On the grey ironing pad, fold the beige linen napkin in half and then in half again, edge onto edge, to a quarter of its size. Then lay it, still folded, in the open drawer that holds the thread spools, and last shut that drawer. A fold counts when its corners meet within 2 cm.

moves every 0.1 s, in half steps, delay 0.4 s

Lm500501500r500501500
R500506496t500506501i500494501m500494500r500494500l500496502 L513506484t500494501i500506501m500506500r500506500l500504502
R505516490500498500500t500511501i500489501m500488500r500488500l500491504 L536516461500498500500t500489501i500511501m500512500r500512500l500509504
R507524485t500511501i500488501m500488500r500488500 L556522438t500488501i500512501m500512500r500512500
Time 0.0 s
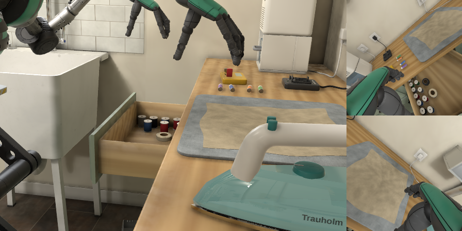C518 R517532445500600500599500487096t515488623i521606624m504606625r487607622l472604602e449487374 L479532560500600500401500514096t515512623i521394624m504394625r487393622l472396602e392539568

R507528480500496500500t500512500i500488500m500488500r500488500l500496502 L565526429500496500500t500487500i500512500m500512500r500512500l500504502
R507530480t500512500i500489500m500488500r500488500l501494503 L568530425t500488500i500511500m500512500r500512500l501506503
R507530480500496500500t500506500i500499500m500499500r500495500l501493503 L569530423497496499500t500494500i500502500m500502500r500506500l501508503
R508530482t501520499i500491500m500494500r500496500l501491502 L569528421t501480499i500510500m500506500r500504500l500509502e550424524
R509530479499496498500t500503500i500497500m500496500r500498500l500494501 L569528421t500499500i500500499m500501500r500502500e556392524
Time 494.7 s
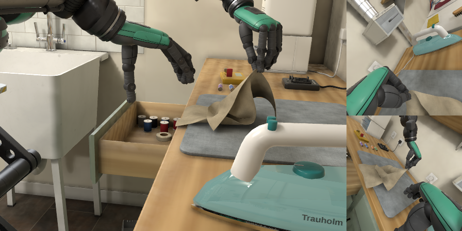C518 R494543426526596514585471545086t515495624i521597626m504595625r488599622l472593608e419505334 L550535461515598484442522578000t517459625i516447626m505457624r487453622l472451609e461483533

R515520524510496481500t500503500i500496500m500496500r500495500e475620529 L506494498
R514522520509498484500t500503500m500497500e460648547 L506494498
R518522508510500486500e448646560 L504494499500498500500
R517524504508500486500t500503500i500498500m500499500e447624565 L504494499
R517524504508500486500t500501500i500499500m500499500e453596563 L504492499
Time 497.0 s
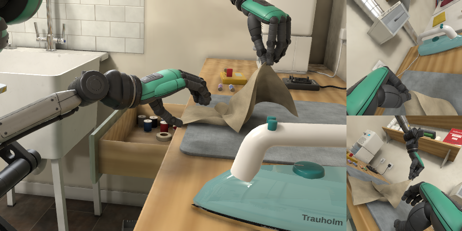C518 R508556439559571538560430538047t515516625i521578625m504578625r488579622l472580609e403557356 L554531459516598485438522575000t517460625i516447626m505457624r487453622l472451609e462481529

R532472488523512528500
R530474489523510528500
R530474489521510526500
R531476491521512526500
R531476491522512526500
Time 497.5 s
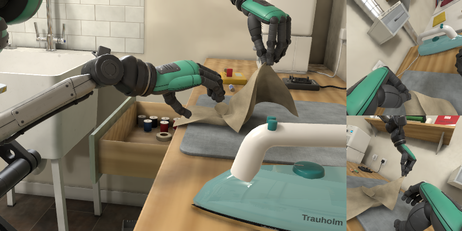C518 R514551437548575545576439521047t515516625i521578625m504578625r488579622l472580609e409556358 L554531459516598485438522575000t517460625i516447626m505457624r487453622l472451609e462481529

R528478496524512525500
R528484500527514520500e519506533
R528486507528516513500
R526492512530516510500
R526490514531516510500
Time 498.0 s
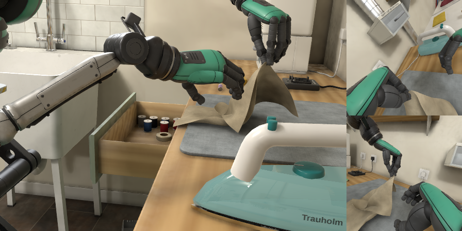C518 R522545435534575556590457503047t515516625i521578625m504578625r488579622l472580609e418554362 L554531459516598485438522575000t517460625i516447626m505457624r487453622l472451609e462481529

R526492514532518511500
R525490514532518511500
R525490514530516510500e509506535
R525492514530516510500e511498524
R525490514531516510500e513494518
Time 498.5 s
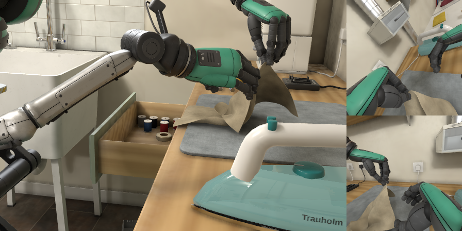C518 R529541438534562571594471481047t515516625i521578625m504578625r488579622l472580609e421556371 L554531459516598485438522575000t517460625i516447626m505457624r487453622l472451609e462481529

R525490514531518510500e513494517
R525492514530516510500e515494516
R522492513527514509500e515494516
R514494510517510506500e508496510
Re504498505
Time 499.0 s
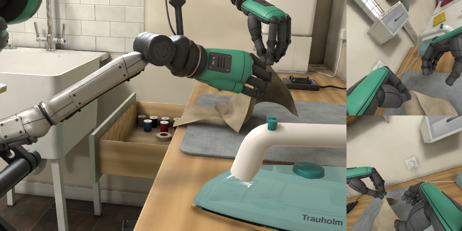C518 R536538442539545581592489462047t515516625i521578625m504578625r488579622l472580609e424557379 L554531459516598485438522575000t517460625i516447626m505457624r487453622l472451609e462481529

hold
hold
hold
R504504511502494499500i500499500m500499500r500496500l500496500e507492491
R510508526505490496500t500506500i500497500e515482484
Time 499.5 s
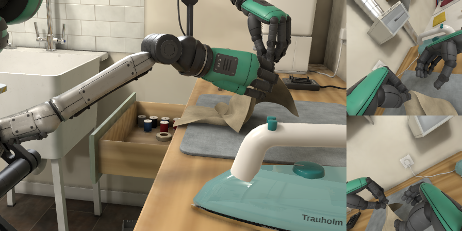C518 R540537444543534583588501453047t515516625i521578625m504578625r488579622l472580609e427555382 L554531459516598485438522575000t517460625i516447626m505457624r487453622l472451609e462481529

R514510531507488495500t500502500m500498500r500498500e518476480
R514510531507488497500t500503500r500499500e520476484
R511512530506492498500t500510498i500494499m500496499e518482496
R510512533504494499500t500502500i500498500m500499500e514490510
R511510534t500498500i500501500m500499500
R512508532
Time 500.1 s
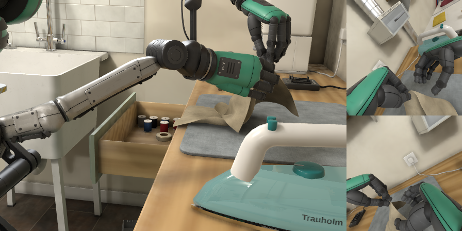C518 R542538449539531586591501458042t515519625i521576626m504577625r488575622l472577609e429552380 L554531459516598485438522575000t517460625i516447626m505457624r487453622l472451609e462481529

R511508528i500501500
R509508524
hold
R501500504
hold
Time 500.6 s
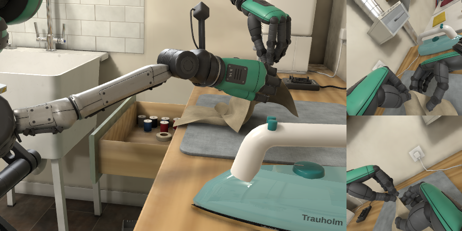C518 R545541457535528589593501463038t515521624i521574625m504575625r488575622l472577609e433549383 L554531459516598485438522575000t517460625i516447626m505457624r487453622l472451609e462481529

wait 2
Rt500504500i500495500m500496500r500495500l500494500
hold
Rt500504500i500495500m500496500r500495500l500494500
Rt500504500i500495500m500496500r500494500l500495500
Ri500495500m500496500r500495500l500495500
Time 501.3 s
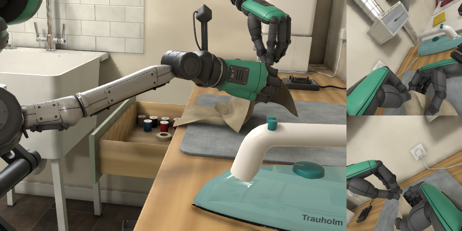C518 R546542460535528589593501463039t515520624i521574625m504575625r488575622l472577609e434549385 L554531459516598485438522575000t517460625i516447626m505457624r487453622l472451609e462481529

R501498502t500504500i500495500m500496500r500494500l501495500
Rt500504500i500495500m500496500r500494500l501495500
Rt500504500i500495500m500496500r500494500l500495500
Rt500504500i500495500m500496500r500494500l500496500
Rt500504500i500495500m500496500r500494500l500496500
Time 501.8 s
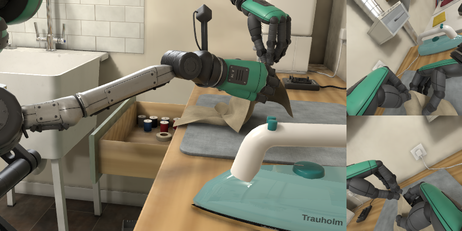C518 R546542460535528589593501463025t515526624i521565625m504567625r488565622l472566609e434549386 L554531459516598485438522575000t517460625i516447626m505457624r487453622l472451609e462481529

Rt500504500i500494500m500496500r500494500l500495500
Rt500504500i500494500m500496500r500494500
Rt499505500i500494500m500496500r500494499l500495500
Rt499505500i500493499m500496500r500494499l500495500
Rt500506500i500492498m500495500l500495500
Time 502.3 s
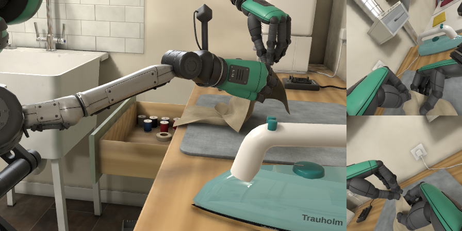C518 R546542460535528589593501463012t515532624i521558626m504561625r488556622l472559609e434549386 L554531459516598485438522575000t517459625i516447626m505457624r487453622l472451609e462481529

Rt500507499i500495498m500495500l501495500
Rt499503499m500495500
Rm500495500
Rm500495500
Rt500510498i499493498m500500499
